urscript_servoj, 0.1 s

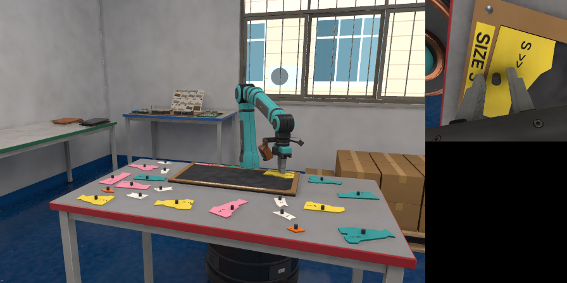R joints -31 -19 125 0 74 93, 393 201 29, 0 0 -100, 88 47 0, 28. Base. Camera 1852 340 477, -93 -31 -21, -31 95 0
servoj([-0.5447, -0.3360, 2.1779, 0.0011, 1.2998, 1.6299])
rq_move(189)
set_base([0.000, 0.000, 0.0000])

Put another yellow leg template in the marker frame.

servoj([-0.5306, -0.3375, 2.1384, 0.0015, 1.3419, 1.6333])
